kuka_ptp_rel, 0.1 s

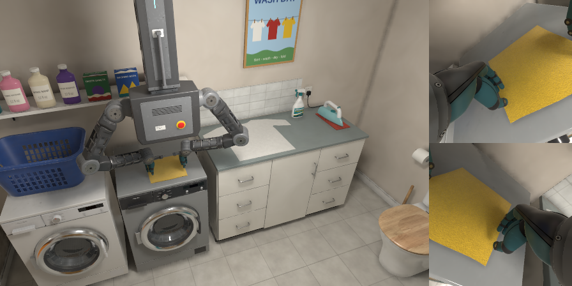R joints -9 40 -65 120 -24 -70 76, 214 -102 904, -10 -1 -100, 99 3 -10, 27, tips 15 26 124, 21 68 125, 4 68 125, -13 69 122. L joints -13 41 -63 121 -26 -70 80, 205 115 903, -10 0 -100, -99 -3 10, 24, tips 15 -27 124, 21 -67 125, 4 -66 125, -12 -67 122. Torso joints 755. Base. Camera -1378 140 2166, 79 -23 -56, -29 -96 -1

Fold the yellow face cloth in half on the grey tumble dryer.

R: PTP_REL {A1 -0.04, A2 0.11, A3 0.07, A4 0.52, A5 0.10, A6 -0.34, A7 -0.19}
R: GRIP(34.6)
L: PTP_REL {A1 -0.24, A2 0.28, A3 0.02, A4 0.66, A5 -0.09, A6 -0.35, A7 -0.07}
L: GRIP(32.8)
L: SET_thumb({thumb_x -0.1, thumb_y 1.8, thumb_z 0.1})
L: SET_index({index_x 0.0, index_y -2.1, index_z 0.0})
L: SET_middle({middle_x 0.0, middle_y -1.0, middle_z 0.0})
L: SET_ring({ring_x 0.0, ring_y -2.0, ring_z 0.0})
